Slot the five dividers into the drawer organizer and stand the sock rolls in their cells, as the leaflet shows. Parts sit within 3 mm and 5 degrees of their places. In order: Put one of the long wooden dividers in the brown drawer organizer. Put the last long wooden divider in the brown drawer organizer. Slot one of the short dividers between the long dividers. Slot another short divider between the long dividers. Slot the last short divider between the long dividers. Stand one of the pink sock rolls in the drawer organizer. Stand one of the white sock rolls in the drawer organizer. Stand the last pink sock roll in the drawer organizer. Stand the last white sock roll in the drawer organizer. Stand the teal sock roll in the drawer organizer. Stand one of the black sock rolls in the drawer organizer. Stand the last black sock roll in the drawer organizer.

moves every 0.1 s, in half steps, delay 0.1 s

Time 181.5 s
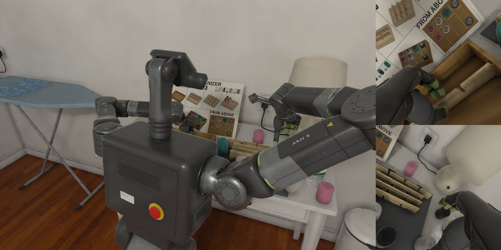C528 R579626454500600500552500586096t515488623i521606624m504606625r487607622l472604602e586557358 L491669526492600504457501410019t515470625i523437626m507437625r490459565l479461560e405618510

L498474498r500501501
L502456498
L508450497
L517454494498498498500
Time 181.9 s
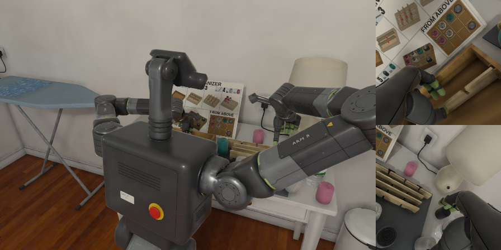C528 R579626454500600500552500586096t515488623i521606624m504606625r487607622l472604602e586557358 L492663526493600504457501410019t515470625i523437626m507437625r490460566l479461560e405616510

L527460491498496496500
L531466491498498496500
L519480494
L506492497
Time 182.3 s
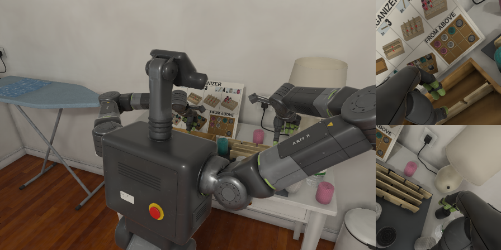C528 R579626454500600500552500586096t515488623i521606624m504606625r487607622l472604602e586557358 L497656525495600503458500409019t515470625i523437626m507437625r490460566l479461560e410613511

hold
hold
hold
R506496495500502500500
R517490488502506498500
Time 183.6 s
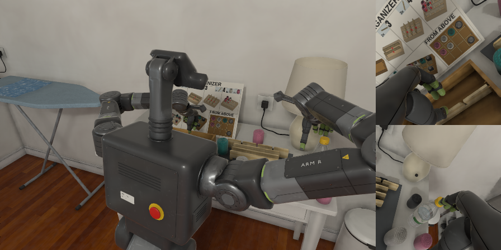C528 R601618437506600505572492569096t515488623i521606624m504606625r487607622l472604602e587569340 L498655525495600503458500409019t515470625i523437626m507437625r490460566l479461560e411613512

R552502438502526502500e516578460
R542510445500522504500e519582472
R533514456498518504500e520582484
R523520467498516504500e522582500
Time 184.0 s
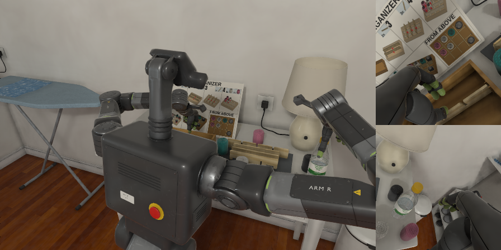C528 R611620425504600507583493555096t515488623i521606624m504606625r487607622l472604602e591586330 L498655525495600503458500409019t515470625i523437626m507437625r490460566l479461560e411613512

R514522480496512504500e523576512
R507518491496508504500e524570521
R502516498494506505500
R497510506494502503500e524556538
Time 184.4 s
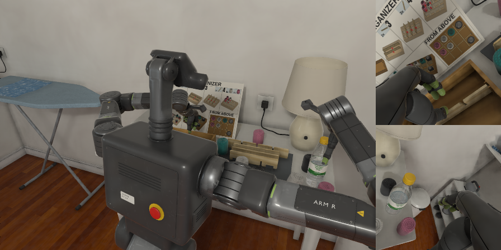C528 R615624422501600505587497548096t515488623i521606624m504606625r487607622l472604602e596602332 L498655525494600503458500409019t515470625i523437626m507437625r490460566l479461560e411613512

R493508511494500503500e525546542
R491502511496500500500
R491500511496500498500e516526534
R491500511
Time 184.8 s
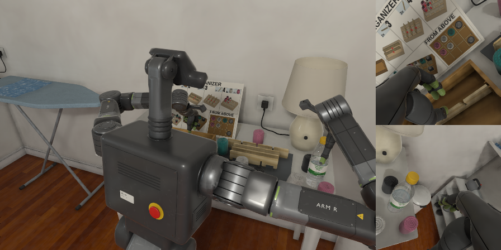C528 R614626424499600502588500548096t515488623i521606624m504606625r487607622l472604602e600612340 L498655525494600503458500409019t515470625i523437626m507437625r490460566l479461560e411613511

R493496509
hold
R496496498498500500500
hold
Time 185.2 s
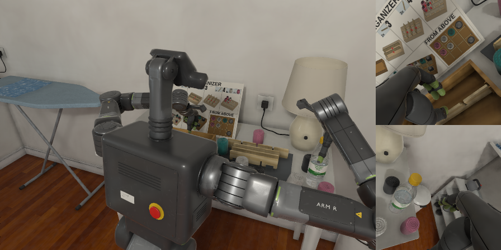C528 R613626425500600501588500548096t515488623i521606624m504606625r487607622l472604602e602615344 L498655525494600503458500409019t515470625i523437626m507437625r490460566l479461560e411613512

R498498500
hold
hold
hold
R496494498
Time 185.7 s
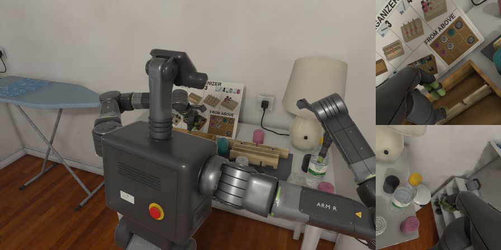C528 R613626425499600500588501548096t515488623i521606624m504606625r487607622l472604602e602615345 L498655525494600503458500409019t515470625i523437626m507437625r490460566l479461560e411613512

hold
R496496498
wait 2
L500496498t500499500m500501500
L514494497500498498500
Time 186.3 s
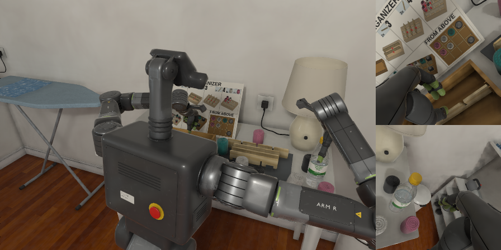C528 R612626425499600500588501548096t515488623i521606624m504606625r487607622l472604602e602615345 L498655525494600503458500409019t515470625i523437626m507437625r490460566l479461560e411613512

L531492493
L555490486500498498500
L571486482500500498500e574490512
Re499492494 L578486481500500496500
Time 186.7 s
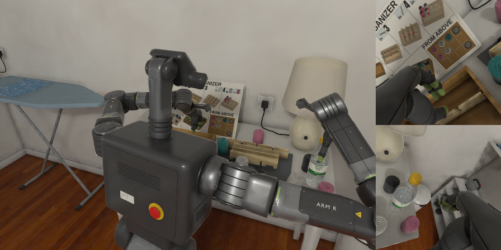C528 R612626425499600500588501548096t515488623i521606624m504606625r487607622l472604602e602615345 L504654523495600502459500409018t515470625i523437626m507437625r490460566l479461560e418613513

L577490484500498496500
L575490484500498496500
L575494484498498496500
L577496484e577496490
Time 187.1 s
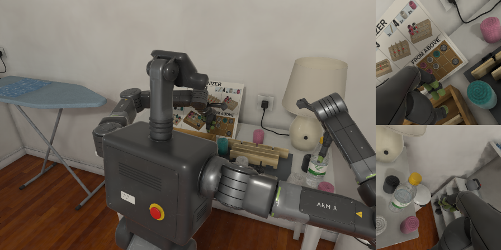C528 R613626425499600500588501548096t515488623i521606624m504606625r487607622l472604602e602614344 L521652520497600502460500408018t515469625i523437626m507437625r490460566l479461560e435612514

L577498486
L577498486502500496500
L579504485
L583504487500500498500
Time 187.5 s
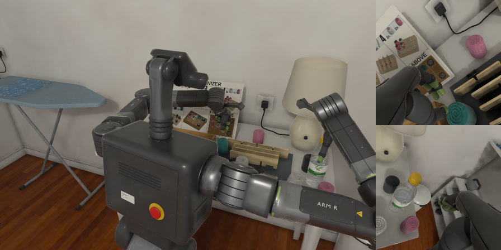C528 R613626425499600500588501548096t515488623i521606624m504606625r487607622l472604602e602614344 L538652516499600500461500408018t515469625i523437626m507437625r490460566l479461560e452611511

L583508487e581496467
Re500504502 L581512487
L579514487
L573520490
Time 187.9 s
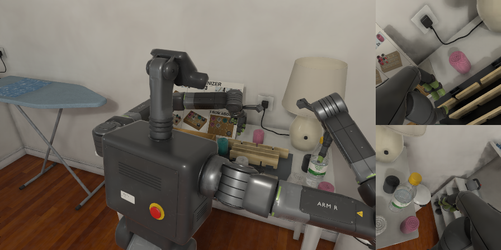C528 R613626425499600500588501548096t515488623i521606624m504606625r487607622l472604602e602614344 L557654514499600500461499408018t515469625i523437626m507437625r490460566l479461560e469611504

L567524491
L553532492
L537538492
L522534496
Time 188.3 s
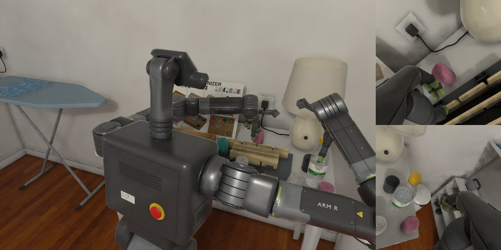C528 R613626425499600500588501548096t515488623i521606624m504606625r487607622l472604602e602615345 L572660512499600500461499408018t515469625i523437626m507437625r490460566l479461560e482614495

R496496500 L514528497
L504514500
L500504500
hold
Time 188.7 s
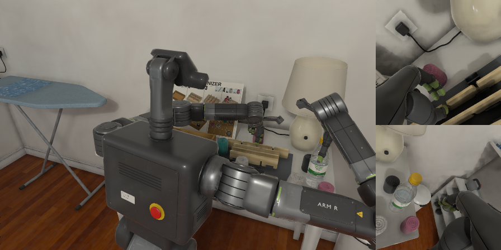C528 R612626425499600500588501548096t515488623i521606624m504606625r487607622l472604602e602615345 L576666511499600500461500408018t515469625i523437626m507437625r490460566l479461560e486617492

hold
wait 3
L494498501
hold
hold
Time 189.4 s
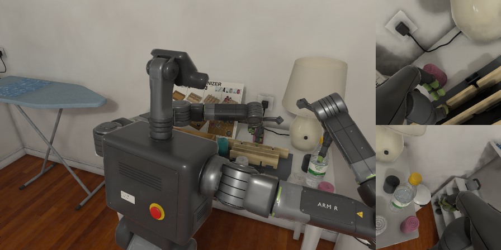C528 R613626425499600500588501548096t515488623i521606624m504606625r487607622l472604602e602615345 L575666511499600500461500408018t515469625i523437626m507437625r490460566l479461560e486617492

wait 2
L498500498
L498506498
L498508498
L498508500500498498500
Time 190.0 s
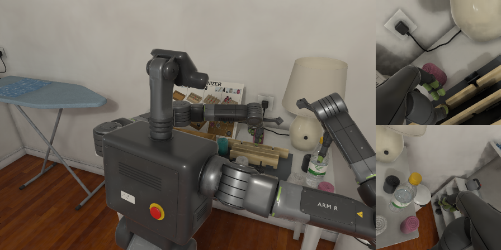C528 R612626425499600500588501548096t515488623i521606624m504606625r487607622l472604602e602615345 L575668511499600500461500408018t515469625i523437626m507437625r490460566l479461560e486618492

L498506500
L496508500
L496506500
L498508498
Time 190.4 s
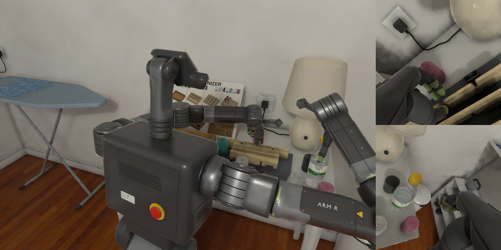C528 R613626425499600500588501548096t515488623i521606624m504606625r487607622l472604602e602615345 L575670511500600500462500408018t515469625i523437626m507437625r490460566l479461560e485619492

L498508498
L498508498
L496506500e502498500
L496506500
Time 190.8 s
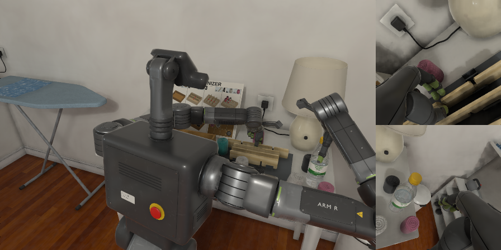C528 R613626425499600500588501548096t515488623i521606624m504606625r487607622l472604602e602615345 L575672511500600500462500408018t515469625i523437626m507437625r490460566l479461560e485621492

hold
L498500498
hold
hold
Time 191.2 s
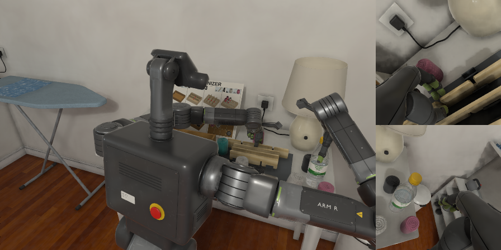C528 R612626425499600500588501548096t515488623i521606624m504606625r487607622l472604602e602615345 L575673511500600500462500408018t515469625i523437626m507437625r490460566l479461560e485620492

Lt500499500i500502500m500501500
Lt500495500i500506500m500505500
Lt500495500i500506500m500505500
L496498496t500495500i500507500m500506500
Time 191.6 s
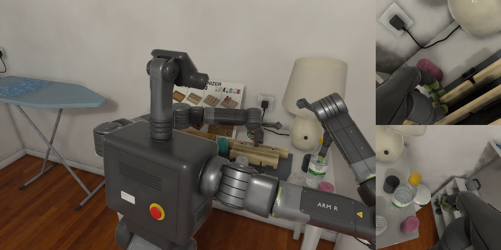C528 R613626425499600500588501548096t515488623i521606624m504606625r487607622l472604602e602615345 L575673511500600500462500408011t515467625i523440626m507440626r490460566l479461560e485620492

Lt500495500i500507500m500506500
Lt500495500i500506499m500506500
L498496498t500499500i500503499m500501500
Lt501487495i498508497m499506497r500500499l500500499
